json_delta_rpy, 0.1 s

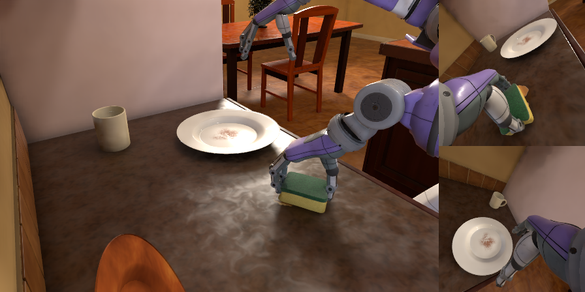R 510 90 209, 0 0 -100, 100 0 0, 96, tips 15 -12 123, 21 106 124, 4 106 125, -13 107 122. L 396 358 21, 0 0 -100, -96 27 0, 74, tips 15 -2 124, 21 -91 125, 4 -91 125, -13 -87 121. Camera 410 897 398, 24 -85 -48, -97 -26 -3

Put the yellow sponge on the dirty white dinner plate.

{"right": {"position": {"x": 0.0, "y": -0.1, "z": 0.0}}, "left": {"position": {"x": 1.5, "y": -10.4, "z": 0.0}, "grip": 0.62}}
